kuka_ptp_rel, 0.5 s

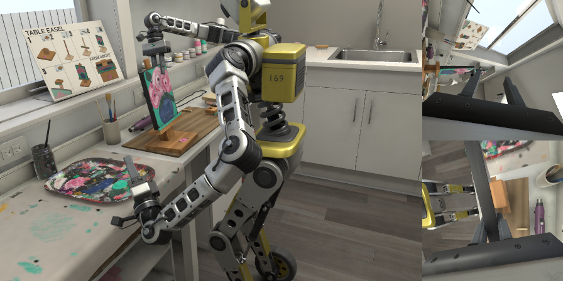R joints 93 24 -75 77 -73 101 -36, 469 -63 309, -20 25 -95, 98 9 -18, 21. L joints -47 48 18 74 15 95 -32, 237 473 175, 69 -51 52, -29 48 83, 50. Torso joints 411. Base. Camera -344 1146 617, 40 -82 -40, -91 -42 -4

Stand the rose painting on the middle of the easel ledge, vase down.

R: PTP_REL {A1 -0.30, A2 0.31, A3 -0.16, A4 0.51, A5 -0.25, A6 -0.25, A7 0.03}
R: GRIP(0.0)
